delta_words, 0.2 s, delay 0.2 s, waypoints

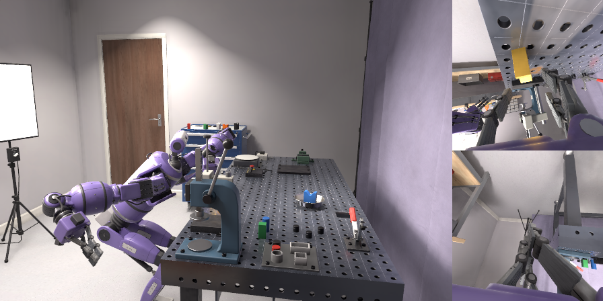R -438 572 1038, 70 60 -38, 48 0 88, 0. L -65 516 1679, 12 53 -84, 99 0 15, 70. Camera 609, 0 20 98, 100 0 0

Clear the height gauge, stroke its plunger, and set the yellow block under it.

R away 1 tipaway 0 L left 3 down 31 near 12 tipaway 0 close 10
